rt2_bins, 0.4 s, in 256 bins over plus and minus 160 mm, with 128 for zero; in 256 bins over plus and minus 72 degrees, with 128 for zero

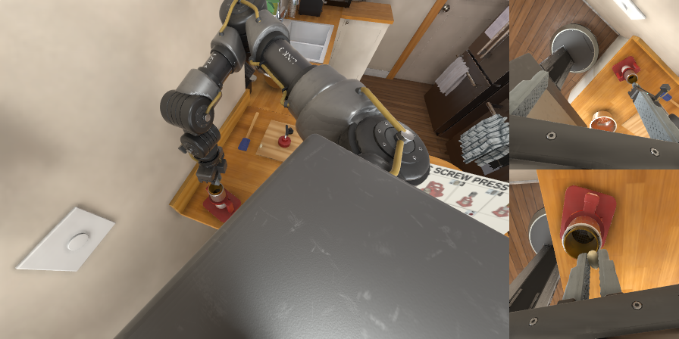R 387 -184 1109, 0 -1 -100, 52 -86 1, 13. L 309 90 1510, 0 0 -100, 74 -67 0, 110. Base. Head -49 57. Camera 97 -51 1628, 36 -41 -84, -75 -66 0

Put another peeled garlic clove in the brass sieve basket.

0 124 145 117 128 128 138 233 128 128 128 128 128 128 0 128 128 128 128 128
